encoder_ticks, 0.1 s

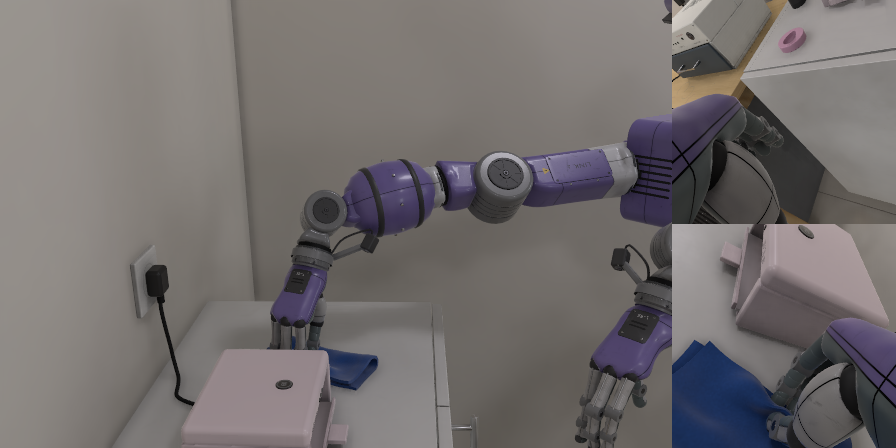R joints -51 147 42 14 -17 61 124, 701 -432 821, -5 -2 -100, 92 39 -5, 3, tips 17 41 122, 21 59 124, 4 59 125, -12 56 122. L joints 88 8 -47 108 18 -112 53, 548 -15 848, 0 0 -100, -100 0 0, 96, tips 15 12 123, 21 -106 124, 4 -106 125, -13 -107 122. Torso joints 277. Camera 1283 388 1354, -59 -75 -30, -78 63 -4
1465,3716,2531,2208,1857,2738,3462,3,17,41,122,21,59,124,4,59,125,-12,56,122,3054,2139,1510,3275,2256,774,2646,96,15,12,123,21,-106,124,4,-106,125,-13,-107,122,277

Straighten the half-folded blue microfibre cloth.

1449,3729,2578,2160,1821,2767,3459,0,17,47,120,21,53,123,5,56,124,-12,55,122,3054,2138,1510,3275,2256,774,2646,96,15,12,123,21,-106,124,4,-106,125,-13,-107,122,277
